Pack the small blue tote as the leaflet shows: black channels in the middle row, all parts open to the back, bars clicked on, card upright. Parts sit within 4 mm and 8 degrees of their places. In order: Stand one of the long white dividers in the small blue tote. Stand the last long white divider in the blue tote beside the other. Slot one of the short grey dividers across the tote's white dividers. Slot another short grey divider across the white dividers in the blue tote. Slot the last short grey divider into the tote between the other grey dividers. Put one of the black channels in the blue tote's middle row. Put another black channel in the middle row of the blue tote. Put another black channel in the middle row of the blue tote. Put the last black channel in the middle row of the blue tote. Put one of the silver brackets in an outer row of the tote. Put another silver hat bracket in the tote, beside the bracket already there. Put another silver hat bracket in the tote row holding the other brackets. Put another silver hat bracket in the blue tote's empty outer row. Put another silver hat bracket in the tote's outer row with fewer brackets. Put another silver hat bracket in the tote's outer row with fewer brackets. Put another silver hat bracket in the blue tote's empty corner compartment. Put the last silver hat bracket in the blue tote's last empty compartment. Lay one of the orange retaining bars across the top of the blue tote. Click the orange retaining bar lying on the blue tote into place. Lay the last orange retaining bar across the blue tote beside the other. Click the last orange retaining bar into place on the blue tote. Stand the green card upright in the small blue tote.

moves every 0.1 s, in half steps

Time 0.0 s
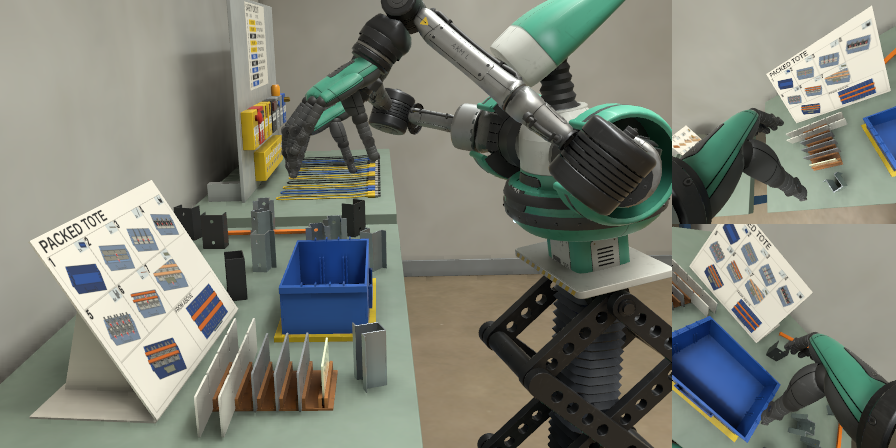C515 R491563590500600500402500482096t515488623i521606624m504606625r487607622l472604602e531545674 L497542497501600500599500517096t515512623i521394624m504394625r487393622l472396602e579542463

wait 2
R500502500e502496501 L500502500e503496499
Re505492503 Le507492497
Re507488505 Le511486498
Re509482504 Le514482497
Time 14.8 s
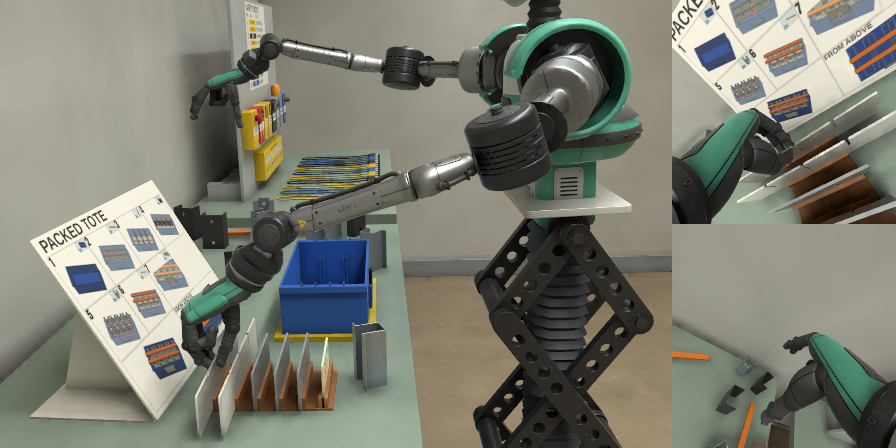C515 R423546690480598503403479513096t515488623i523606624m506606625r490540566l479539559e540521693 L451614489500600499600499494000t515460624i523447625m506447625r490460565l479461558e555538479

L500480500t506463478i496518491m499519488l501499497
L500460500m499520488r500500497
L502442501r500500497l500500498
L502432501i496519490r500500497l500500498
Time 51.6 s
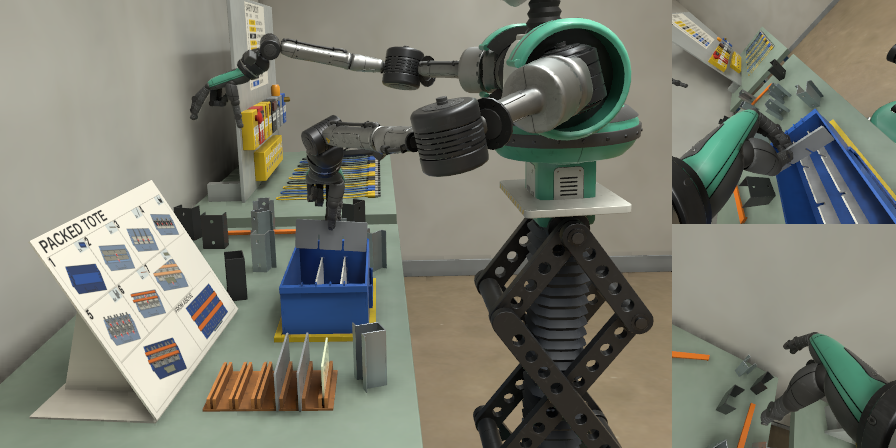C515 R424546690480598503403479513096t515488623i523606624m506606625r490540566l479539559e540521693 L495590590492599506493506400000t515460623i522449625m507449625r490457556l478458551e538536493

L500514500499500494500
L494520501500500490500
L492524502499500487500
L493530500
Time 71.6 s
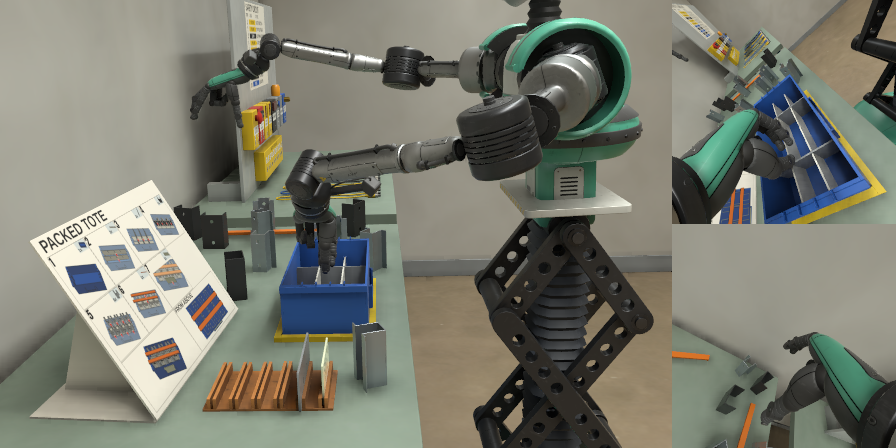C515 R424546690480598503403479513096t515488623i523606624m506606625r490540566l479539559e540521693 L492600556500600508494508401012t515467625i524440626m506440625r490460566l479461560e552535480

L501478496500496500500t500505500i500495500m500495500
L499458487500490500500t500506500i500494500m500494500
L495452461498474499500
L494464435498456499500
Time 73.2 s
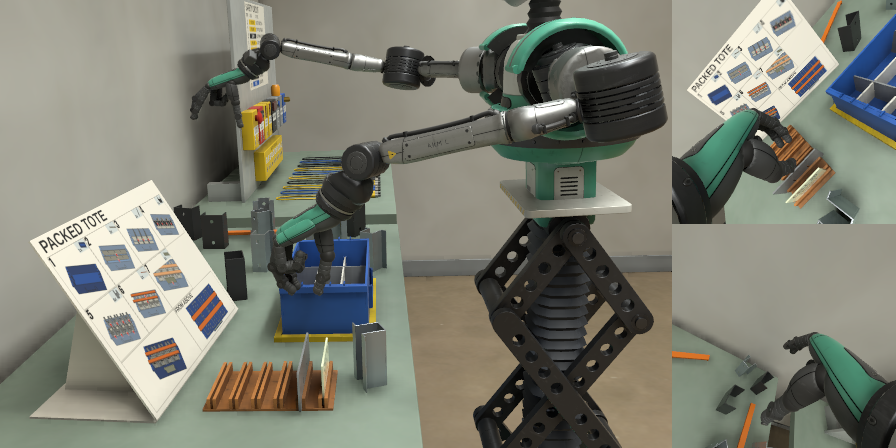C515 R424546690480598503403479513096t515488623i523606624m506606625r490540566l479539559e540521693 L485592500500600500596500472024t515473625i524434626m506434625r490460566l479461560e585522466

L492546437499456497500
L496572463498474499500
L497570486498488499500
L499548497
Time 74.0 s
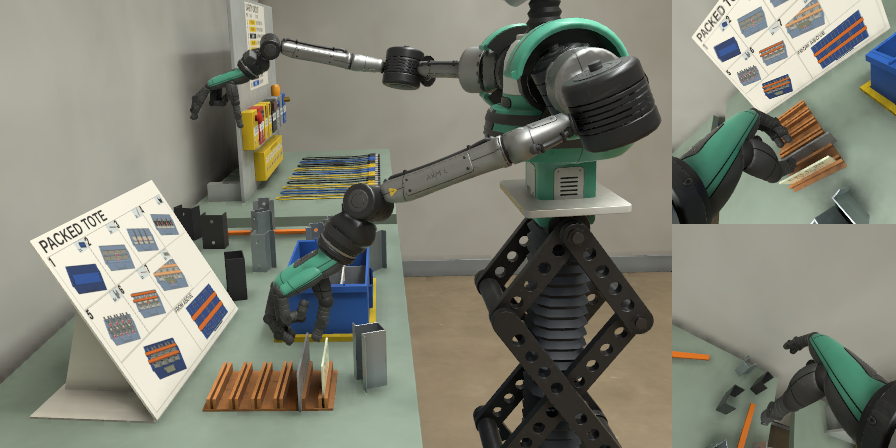C515 R424546690480598503403479513096t515488623i523606624m506606625r490540566l479539559e540521693 L484606491501600500600499494024t515473625i524434626m506434625r490460566l479461560e583525466

hold
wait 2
L499514502t500496500i500504500m500503500
L499528502t500494500i500506500m500505500
L499540502t500494500i500506500m500505500
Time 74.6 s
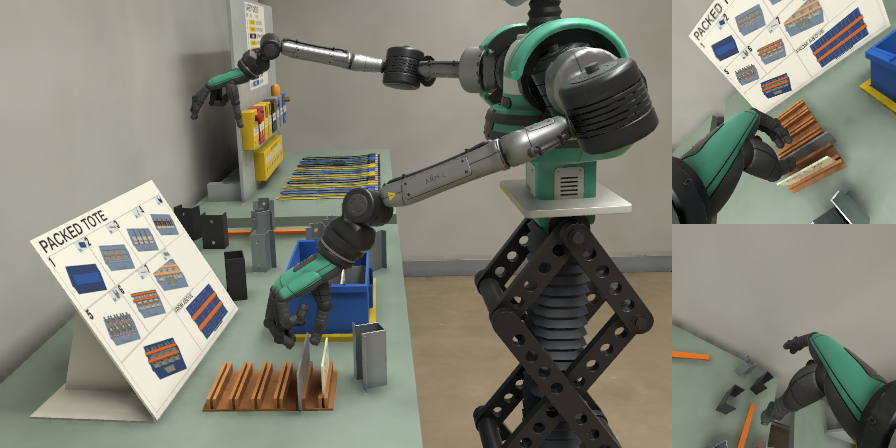C515 R424546690480598503403479513096t515488623i523606624m506606625r490540566l479539559e540521693 L484609491501600500600499494019t515470625i524437626m506436625r490460566l479461560e581525467

L500538500t500495500i500506500m500505500
L500526500t500495500i500506500m500505500
Lt500495500i500506500m500505500
Lt500495500i500507500m500505500
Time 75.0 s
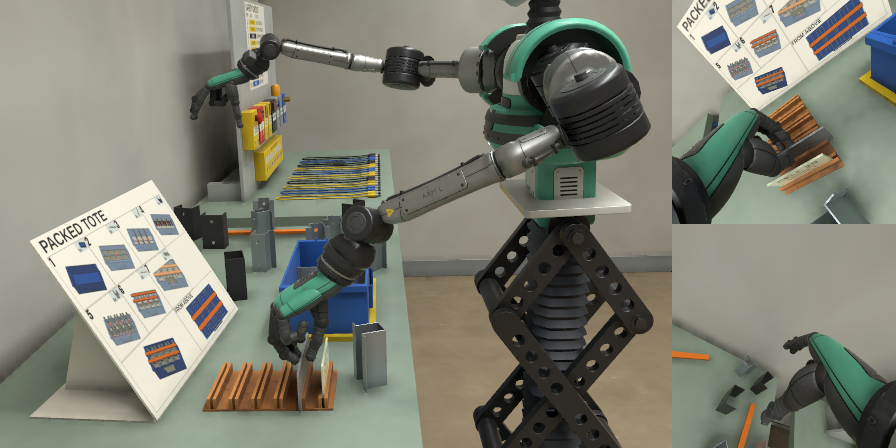C515 R424546689480598503403479513096t515488623i523606624m506606625r490540566l479539559e540521693 L484614491501600500600499494006t515464625i524444626m506442626r490460566l479461560e580527467

Lt500495500m500505500
Lt500495500i500503499m500505500
L500500500t501491497i498507497m500503498
Lt503476489i496514494m499509494r500500497l500500498
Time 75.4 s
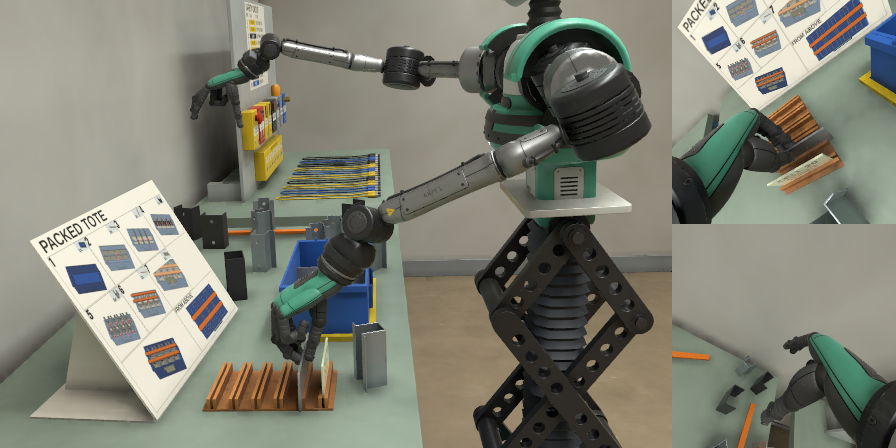C515 R424546690480598503403479513096t515488623i523606624m506606625r490540566l479539559e540521693 L484614491501600500600499494000t515461625i524447626m506447626r490460566l479461560e580527467

Lt505463479i494520490m499516489
Lt506461477i494522489m499517489r500500497l501500497
L500496500i493523488r500500497l501499497
L500482500i493523489m500517490r500500497
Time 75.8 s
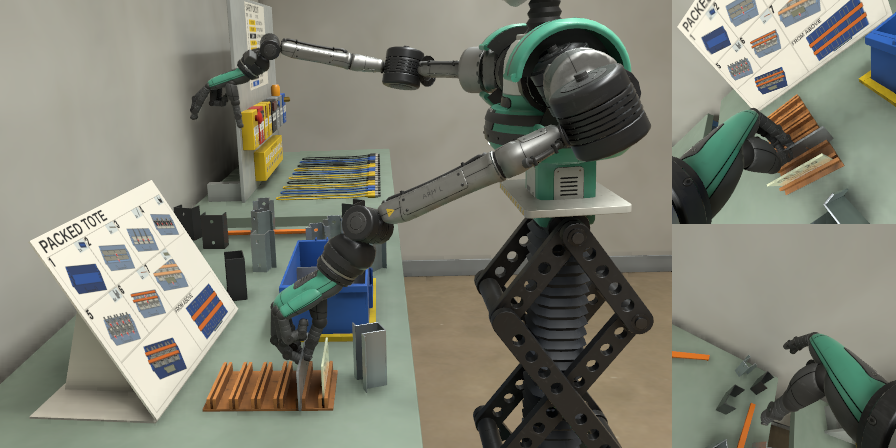C515 R424546690480598503403479513096t515488623i523606624m506606625r490540566l479539559e540521693 L484614491501600500600499494000t515459624i524448626m505447624r490460563l479461556e580527467

L500462500r500500497l501500498
L500442500r500500497l500500498
L502434501
L502438501r500499497l500500498
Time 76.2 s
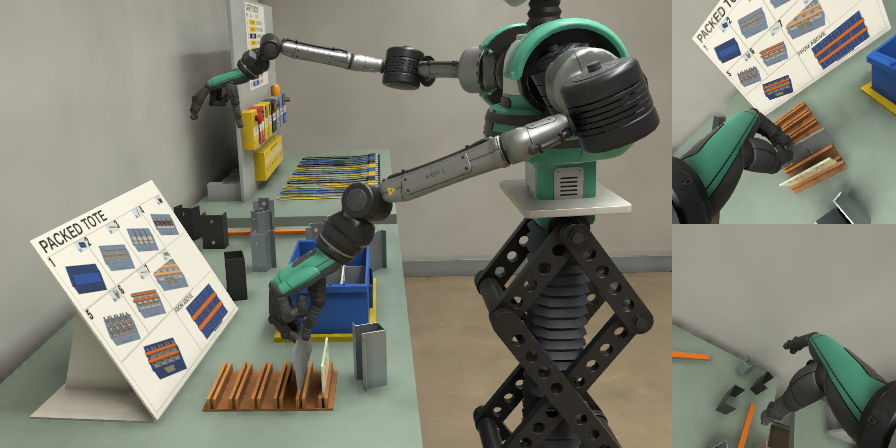C515 R424546690480598503403479513096t515488623i523606624m506606625r490540566l479539559e540521693 L484604491501600500600499495000t515459624i524448626m506447624r490460559l479460554e583524466

L500454500
L500474500l500499498
hold
L500498500r500499499
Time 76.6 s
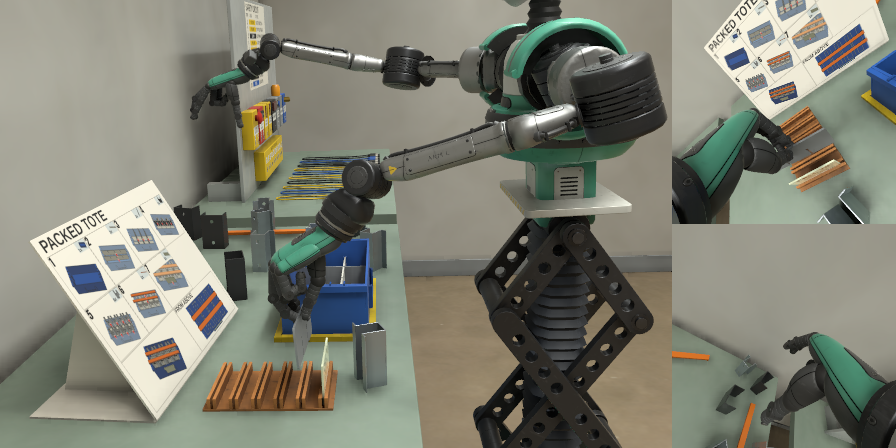C515 R424546690480598503403479513096t515488623i523606624m506606625r490540566l479539559e540521693 L484598491501600500600499494000t515459624i524448626m506447624r490459557l478459552e585523466

hold
hold
Li493523488r499499499l500499499
hold
hold
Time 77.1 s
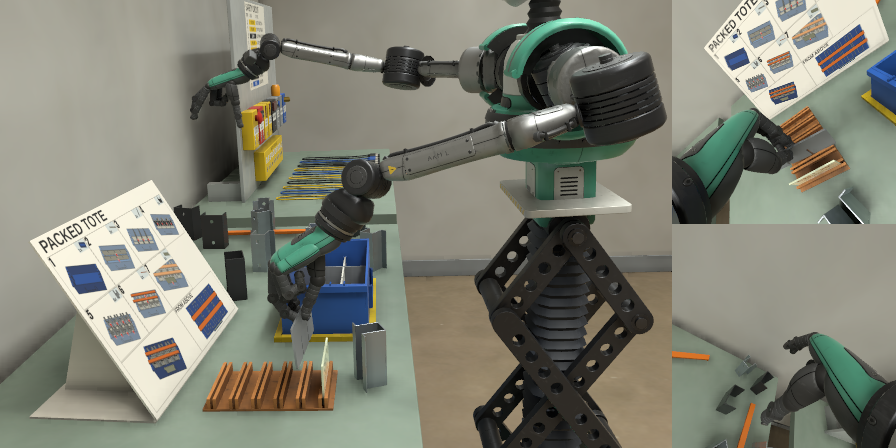C515 R424546690480598503403479513096t515488623i523606624m506606625r490540566l479539559e540521693 L484598491501600500600499494000t515459624i524449626m506447625r490458556l478458551e584523466

L500478500
L501454503500502500500
L502426511502506501500
L504416527501516503500
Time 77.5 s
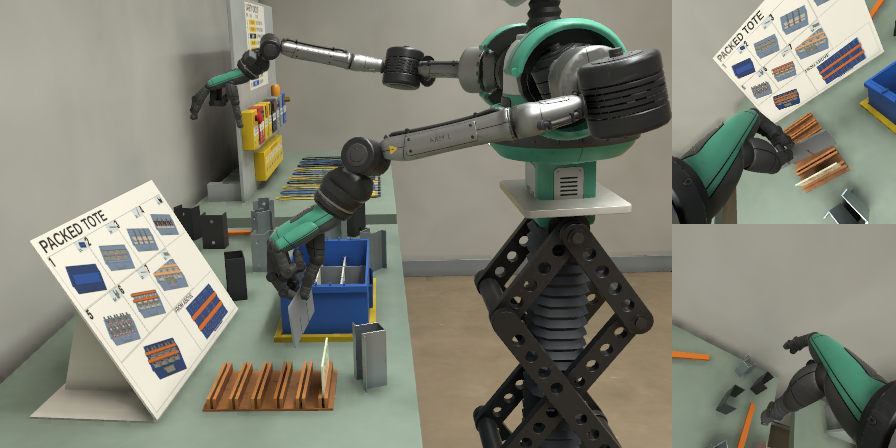C515 R424546689480598503403479513096t515488623i523606624m506606625r490540566l479539559e540521693 L484588493501600500600499492000t515459624i525449626m506447625r489458556l478458551e586521466

L507432558501532503500
L511464590502550504500
L513488608502560504500
L512496610504562505500
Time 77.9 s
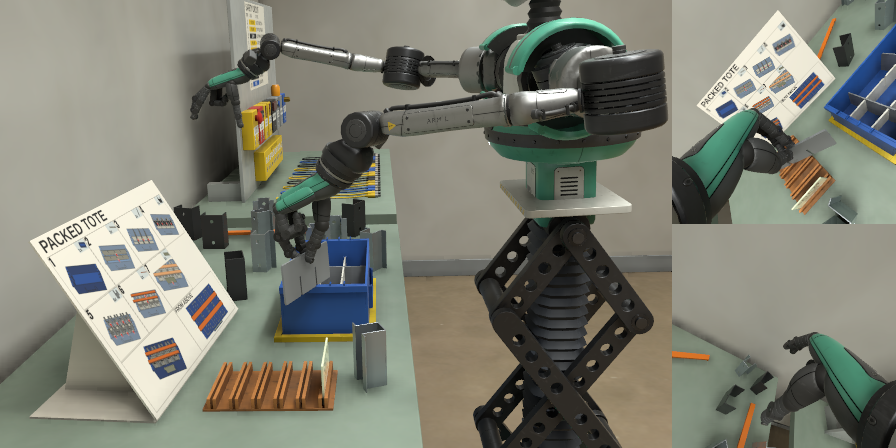C515 R424546690480598503403479513096t515488623i523606624m506606625r490540566l479539559e540521693 L486581510498600501591502459000t515459624i525449626m506447625r489458556l478458551e586521466

L513500613505562503500
L513502613505562503500
L513502613505562503500
L512500610507562505500
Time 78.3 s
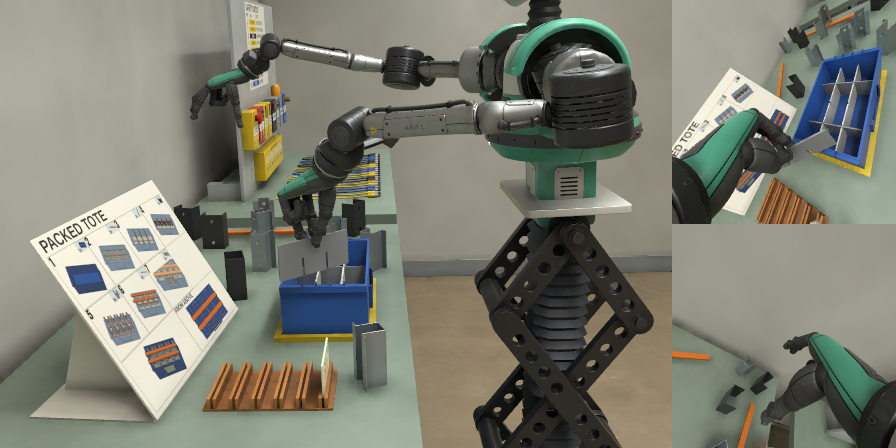C515 R424546690480598503403479513096t515488623i523606624m506606625r490540566l479539559e540521693 L488581533497600505565506425000t515459624i525449626m506447625r489458556l478458551e577525468

L512500610508562503500
L514500611506562502500e425524529
L513500613507562500500
L511500612507562500500
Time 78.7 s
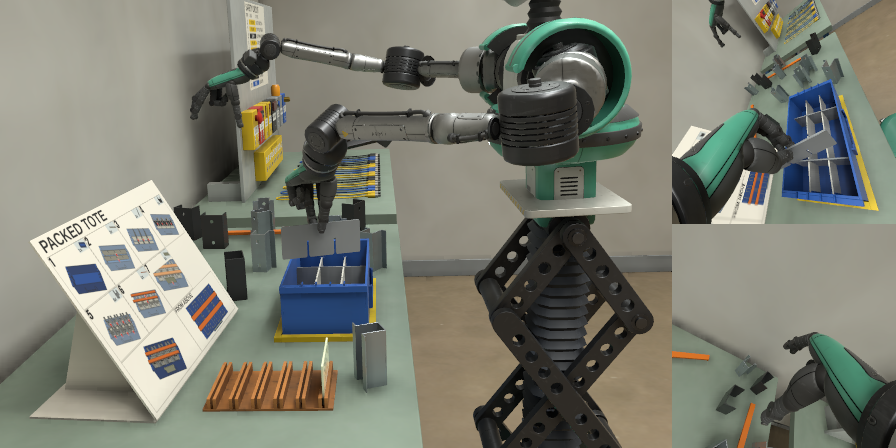C515 R424546689480598503403479513096t515488623i523606624m506606625r490540566l479539559e540521693 L491581555499599511527511404000t515459624i525449626m506447625r489458556l478458551e563530473

L512506607507558500500
L511510597504554501500
L509522569504538501500
L505530539503522499500
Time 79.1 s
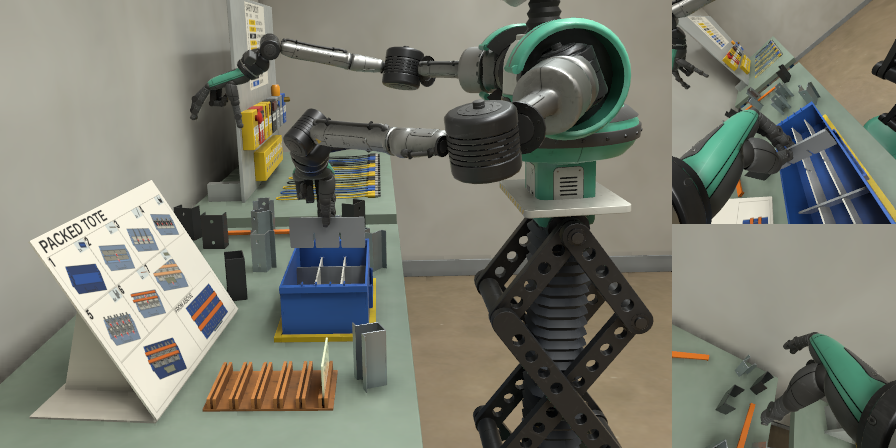C515 R423546690480598503403479513096t515488623i523606624m506606625r490540566l479539559e540521693 L493584572503599514495514401000t515459624i525449626m506447625r489458556l478458551e548537483

L501524513
L501510503
hold
hold
hold
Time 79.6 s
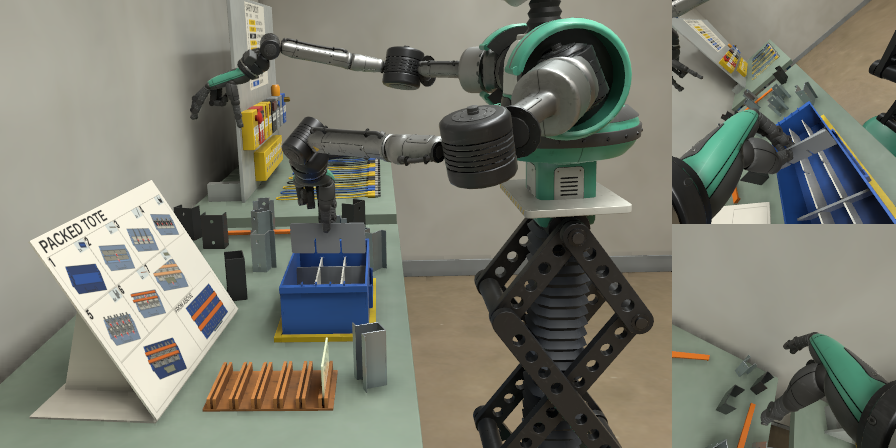C515 R424546690480598503403479513096t515488623i523606624m506606625r490540566l479539559e540521693 L493586573503599514494514401000t515459624i525449626m506447625r489458556l478458551e546539485

hold
hold
L503500499498496503500
L503502499495494507500
L502506501493490510500
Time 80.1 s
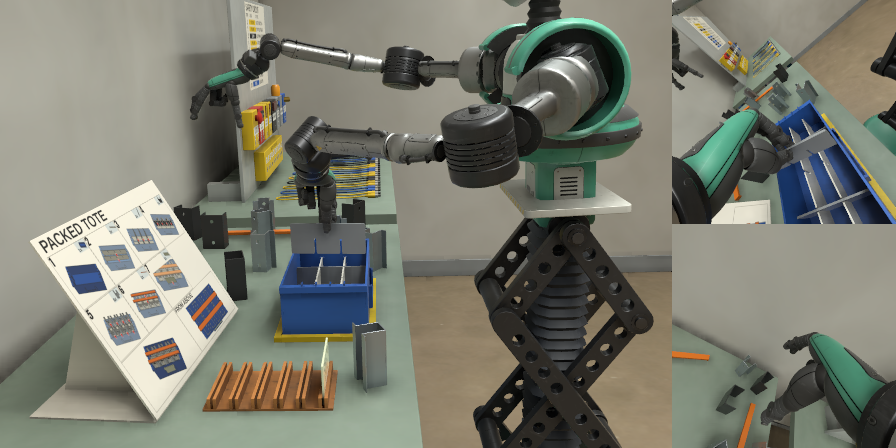C515 R424546690480598503403479513096t515488623i523606624m506606625r490540566l479539559e540521693 L493587573501599513496513401000t515459624i525449626m506447625r489458556l478458551e547538484

L503506502493488510500
L502504501496490509500
L502502501497494508500e505490493
L502508501
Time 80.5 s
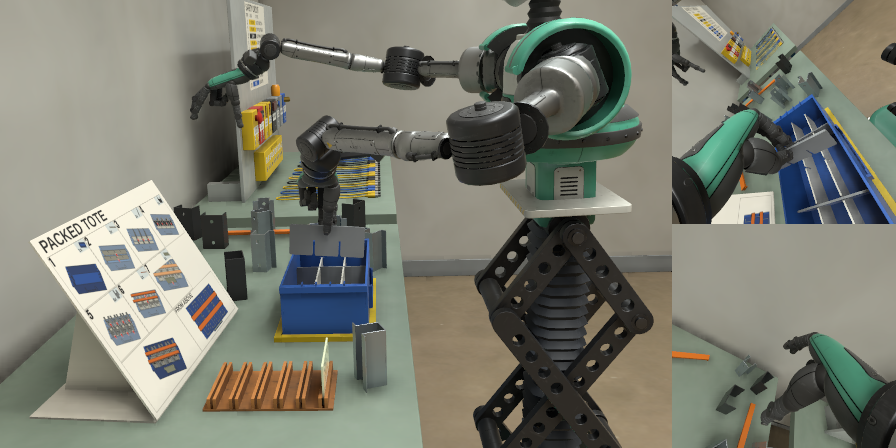C515 R424546690480598503403479513096t515488623i523606624m506606625r490540566l479539559e540521693 L493588573494599509501509400000t515459624i525449626m506447625r489458556l478458551e549537483

L503512499
L506512499
L508508498
L504510501499500497500t506462477i492523488m499517491r500499500
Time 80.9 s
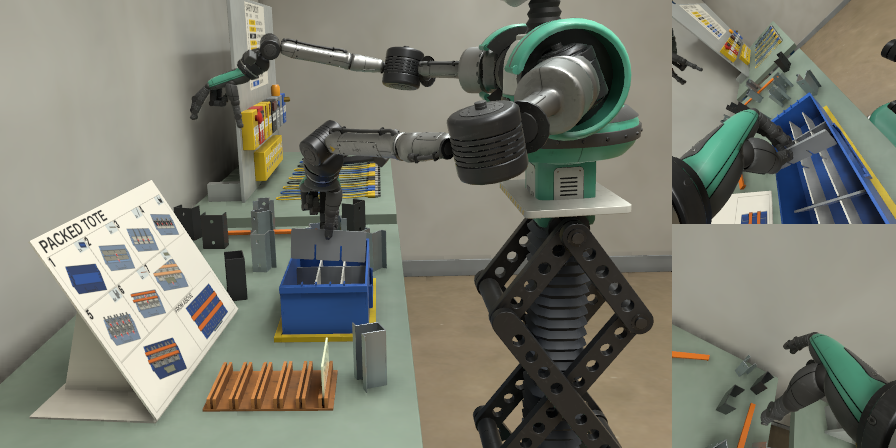C515 R424546690480598503403479513096t515488623i523606624m506606625r490540566l479539559e540521693 L494590573494599509501509400000t515459624i525449626m506447625r489458556l478458551e549537482

L498514499499500494500
L493520500500500490500
L490524500499500487500
L494530501
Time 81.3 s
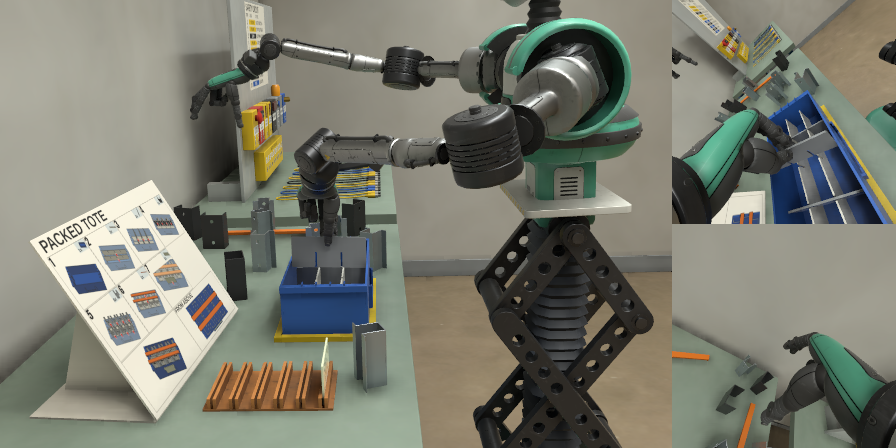C515 R424546690480598503403479513096t515488623i523606624m506606625r490540566l479539559e540521693 L493594573500600508502508400000t515459624i525449626m507446625r490457556l478458551e547539484

L497532501
L500528500500500500500
L500520500
hold
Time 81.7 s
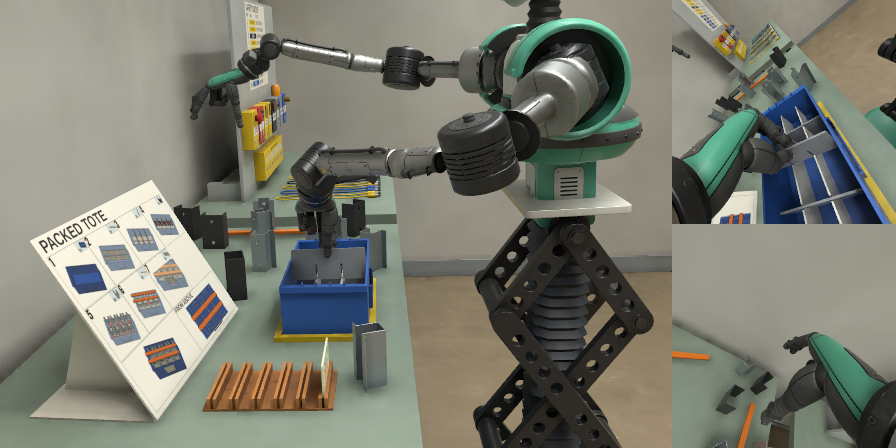C515 R424546690480598503403479513096t515488623i523606624m506606625r490540566l479539559e540521693 L493599573501600508502508400000t515459624i525449626m507446626r490457556l478458551e547541486

Lt507462478m498518489
L500500500
hold
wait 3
L501512498502496501500
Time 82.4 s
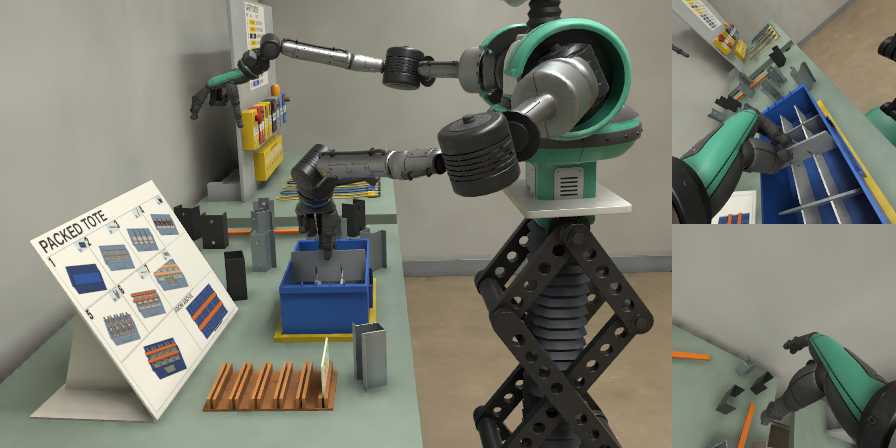C515 R424546690480598503403479513096t515488623i523606624m506606625r490540566l479539559e540521693 L493600573501600508502508400000t515459624i525449626m506446625r490457556l478458551e547541486

L502524497506492502500
L502532497508490503500
L504528498505492503500
L503522499
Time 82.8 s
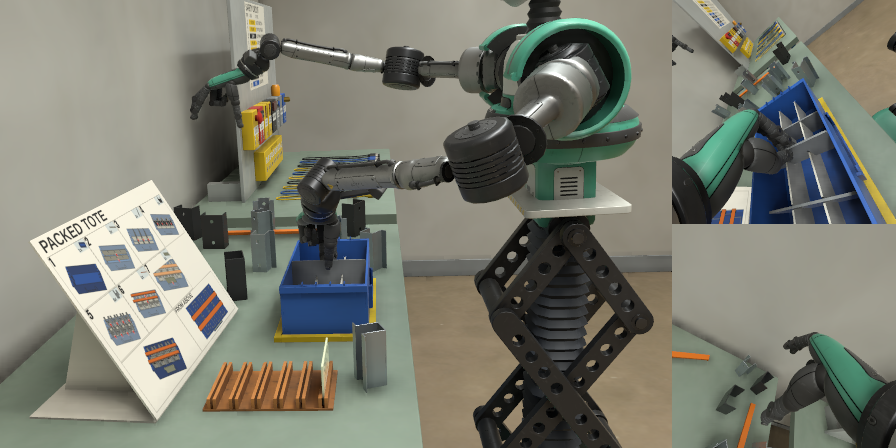C515 R424546689480598503403479513096t515488623i523606624m506606625r490540566l479539559e540521693 L493605573499599512507512401000t515459624i525449626m506446625r490457556l478458551e549543485

L502516501
hold
hold
L501500498
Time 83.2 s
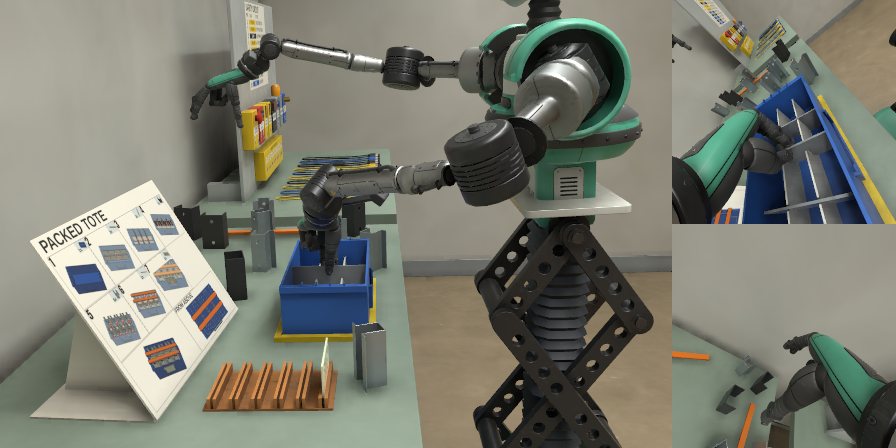C515 R424546690480598503403479513096t515488623i523606624m506606625r490540566l479539559e540521693 L493608573499599512508512401000t515459624i525449626m506446625r490457556l478458551e549544485

hold
hold
L500514500t508462477i492524487m498518488
L500528500e497504505
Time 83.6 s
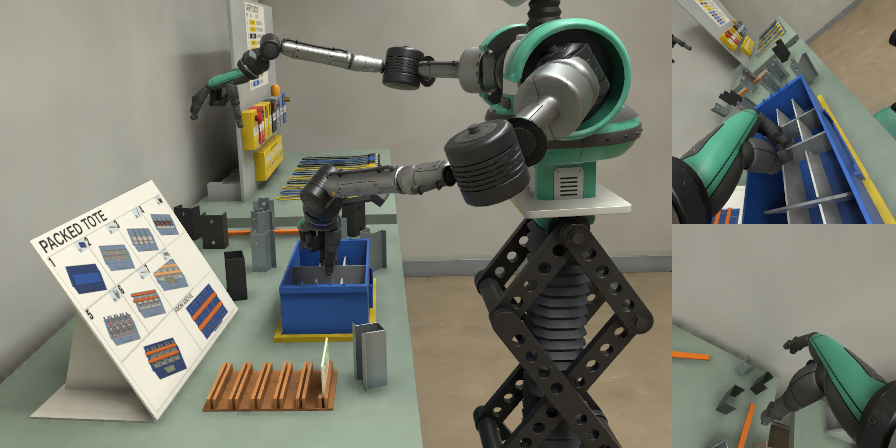C515 R424546690480598503403479513096t515488623i523606624m506606625r490540566l479539559e540521693 L493608573499599512508512401000t515459624i525449626m506446625r490457556l478458551e549545485

L501532498
L501524498502500501500
L501514498
hold
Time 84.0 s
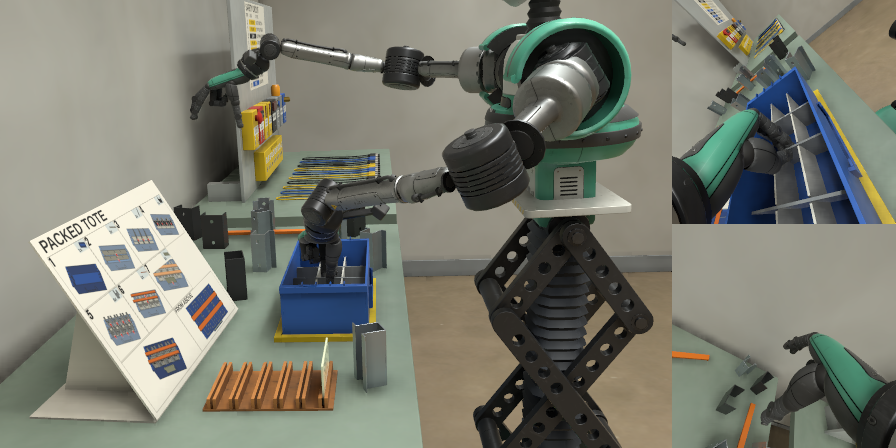C515 R424546690480598503403479513096t515488623i523606624m506606625r490540566l479539559e540521693 L493614573499599513508513401000t515459624i524449626m507446625r490457556l478458551e549546486

hold
L500500500t506470485i495518491m498514492
L500502500t502489497i498506498m499505498
Lt500501500i500499500m501500500
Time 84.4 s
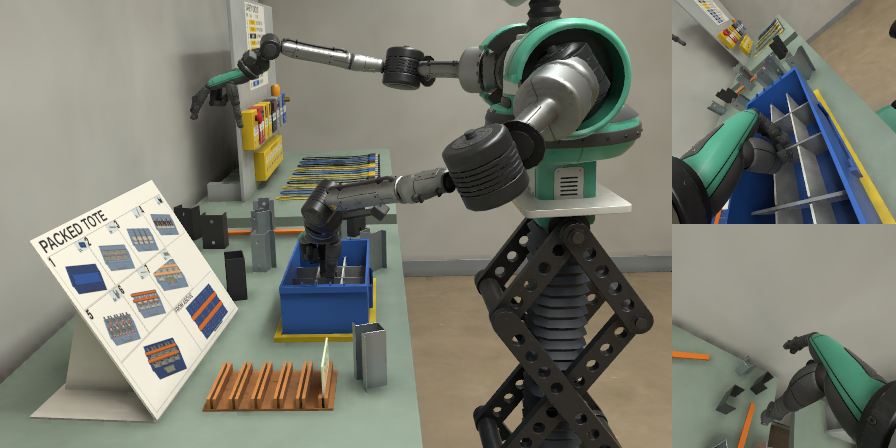C515 R424546690480598503403479513096t515488623i523606624m506606625r490540566l479539559e540521693 L493614573498599513508513401000t514460624i523448626m506445625r490457556l478458551e549546486

Li501499500m501499500
Lt500501500i500498500m501498500
Lt501502499m500498499
Lt501506500i500493500m500495500r500501501l500501501
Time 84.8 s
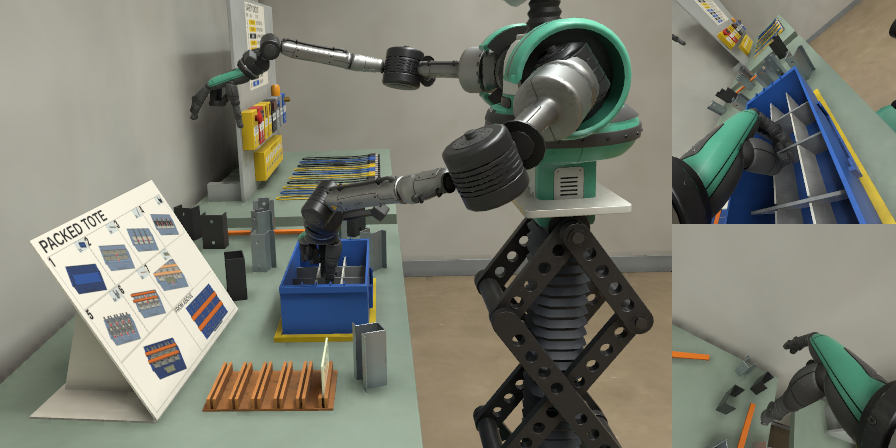C515 R424546690480598503403479513096t515488623i523606624m506606625r490540566l479539559e540521693 L493614573498599512508513401003t515462624i524446626m507443625r490457556l478458551e549546486

L500496500t501507500i500492500m499495500r500501502
L500482500t500504500i500494499m499497500r500502506l501502505
L500462500t500501500i500498499r500501504l501501504
L500446500m500501500r500503504l501501506
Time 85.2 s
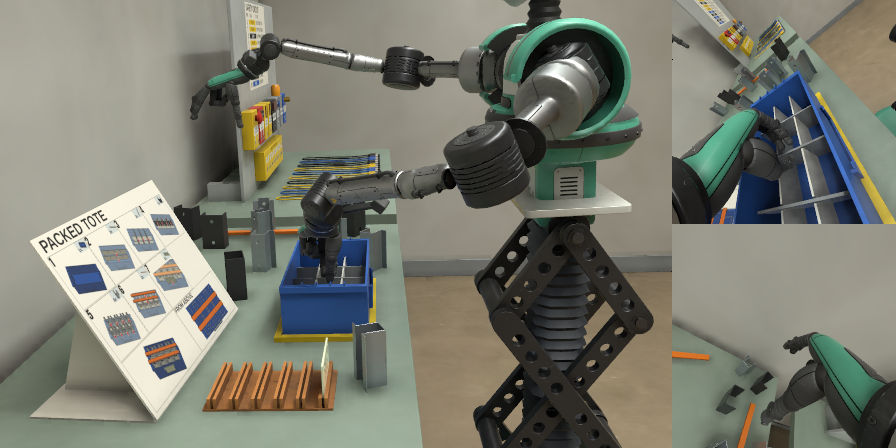C515 R424546690480598503403479513096t515488623i523606624m506606625r490540566l479539559e540521693 L493609573498599512508512401013t515467624i524439625m506439625r490459561l478460555e549545485

L500438500r500502504
L502446501l501501504
L502462501l500500502
L500480500r500499501
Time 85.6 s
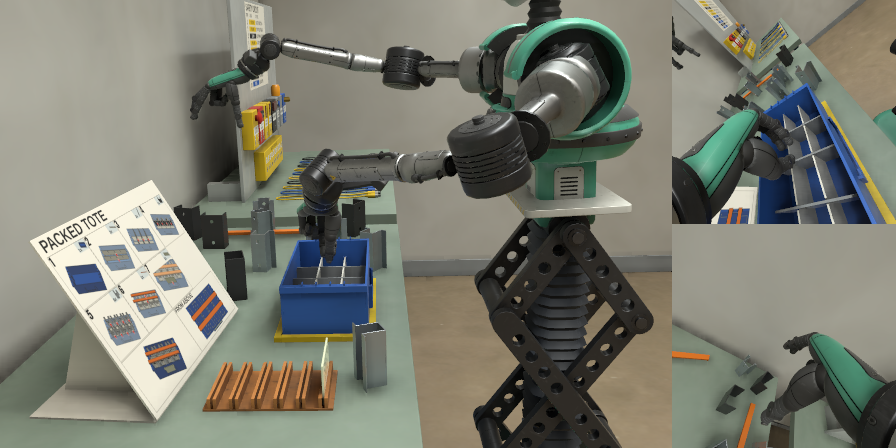C515 R424546690480598503403479513096t515488623i523606624m506606625r490540566l479539559e540521693 L493600573498599512508512401013t515467624i524439625m506440625r490461565l478461559e550541483

Lr500499501
Lr500499501
hold
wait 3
R500520500t500505501i501491501m500494500 L499476497t500506500i500494500m500494500
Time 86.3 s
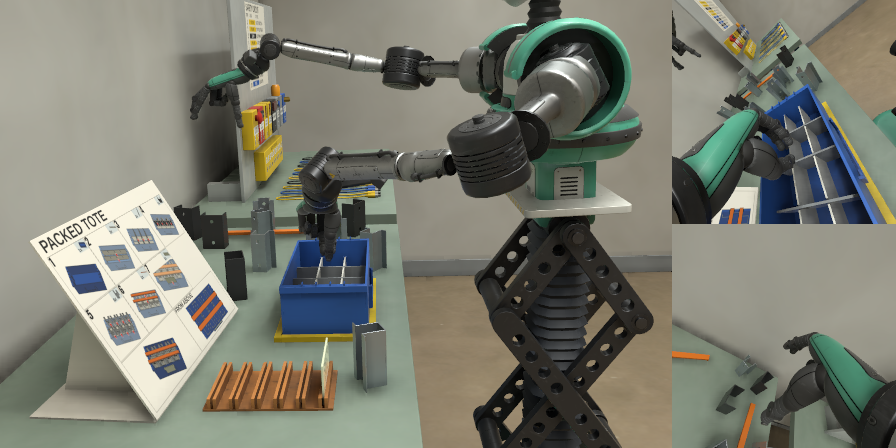C515 R424546690480598503403479513096t515488623i523605624m506606625r490540566l479539559e540521693 L493600573499599512508512401013t515467624i524439625m506440625r490460566l478461559e550541483

R502544501t500511501i501486501m500489500 L497452491498498499500
R502576501t500511501i500486501m500488500 L487432469497490501500
R502596501t500513500i500488500m500488500 L477428445494482498500e520460475
R502610501t500512500i500488500m500488500 L469428425494478498500e522456474
